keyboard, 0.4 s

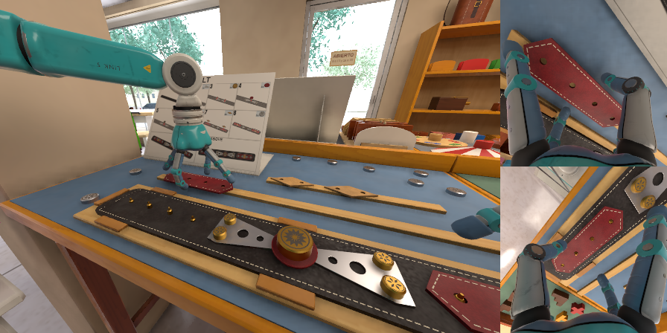R 272 114 75, 0 100 0, 36 0 93, 68, tips 0 -41 123, 96 0 109, 0 41 123, -96 0 108. L -129 177 360, 0 100 0, 38 0 93, 67, tips 0 41 123, 95 0 110, 0 -39 123, -96 0 109. Base. Camera 1059, 0 38 92, 100 0 0

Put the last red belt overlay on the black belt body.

L> f4 x16 thumb 0 -7 0 middle 0 5 0
